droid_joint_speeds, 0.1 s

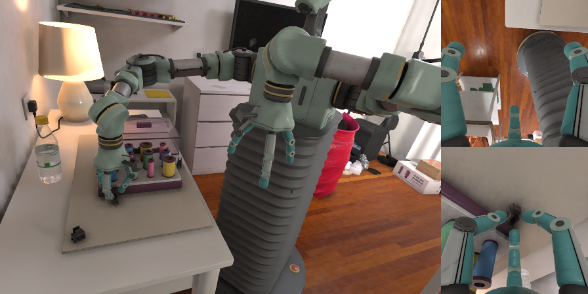R joints 82 40 -95 78 -122 94 -148, 572 -280 54, 0 0 -100, 93 -37 0, 27, tips 0 -22 146, 19 11 147, -19 11 147. L joints 106 28 -90 108 -112 113 -47, 443 93 268, 0 0 -100, 0 -100 0, 142, tips 0 82 147, 71 -41 147, -71 -41 147. Torso joints 330. Base. Camera 950 280 553, -77 -46 -45, -56 81 14

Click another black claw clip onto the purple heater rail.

[0.00, 0.00, 0.00, 0.00, 0.00, 0.00, 0.00, 0.81, 0.000, 0.000, 0.000, 0.000, 0.000, 0.000, 0.000, 0.000, 0.000, 0.00, 0.00, 0.00, 0.00, 0.00, 0.00, 0.00, 0.00, 0.000, 0.000, 0.000, 0.000, 0.000, 0.000, 0.000, 0.000, 0.000, 0.000, 0.000, 0.000, 0.00]
